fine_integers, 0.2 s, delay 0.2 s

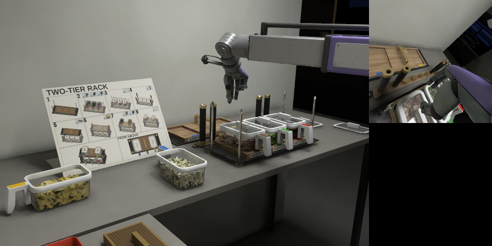R 707 357 1005, 0 -2 -100, 81 -58 1, 40, tips 15 20 122, 24 75 123, 7 75 122, -8 31 78, -18 32 69. Base. Camera -539 804 1274, 94 -20 -27, -21 -98 0
70728,35708,100539,27806,14251,-131,4045,1485,1985,12222,2372,7518,12261,661,7542,12240,-848,3135,7803,-1754,3171,6931,0,0,0

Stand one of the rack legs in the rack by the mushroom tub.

75590,38250,101034,25420,18262,-10,4020,1493,2011,12178,2373,7522,12262,667,7536,12243,-870,3079,7704,-1732,3197,7004,2,-3,0
